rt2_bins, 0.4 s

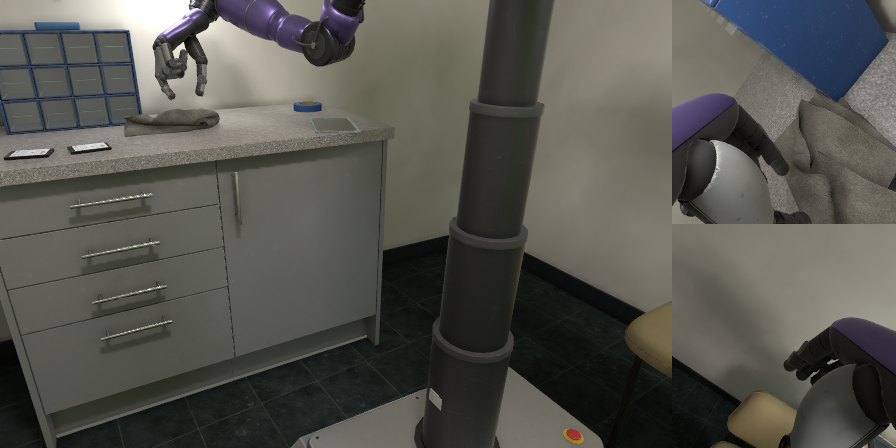R 660 78 1328, 0 0 -100, 100 0 0, 168, tips 26 -18 216, 37 182 218, 7 183 219, -22 184 213, -49 181 180. L -365 989 1030, 4 -24 -97, 99 -13 7, 36, tips 26 -39 218, 26 -127 219, 11 -76 130, -17 -71 116, -37 -68 104. Camera -663 -636 1231, 43 82 -39, 89 -46 0

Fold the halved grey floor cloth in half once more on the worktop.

0 128 128 128 128 128 128 0 128 128 128 128 128 128 128 128 128 128 128 128 128 128 128 127 131 128 127 116 71 214 128 122 127 128 132 127 128 128 125 128 128 125 128 128 126
